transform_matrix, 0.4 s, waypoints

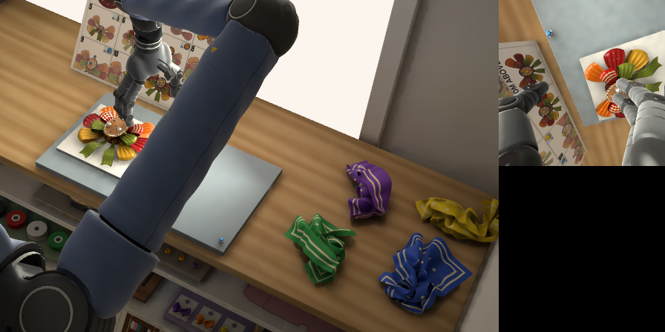R 760 46 95, 2 -1 -100, -93 37 -3, 120, tips 0 -72 177, 15 71 178, -15 70 178. Camera -436 -730 1416, 63 27 -73, 47 -88 8
matrix: -0.369 -0.929 0.024 0.760 -0.929 0.369 -0.008 0.046 -0.001 -0.026 -1.000 0.095; gripper: 0.120; thumb: 0.000 -0.072 0.177; index: 0.015 0.071 0.178; middle: -0.015 0.070 0.178

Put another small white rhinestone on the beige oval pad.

matrix: -0.368 -0.930 0.022 0.760 -0.930 0.367 -0.008 0.051 -0.001 -0.024 -1.000 0.092; middle: -0.015 0.071 0.178
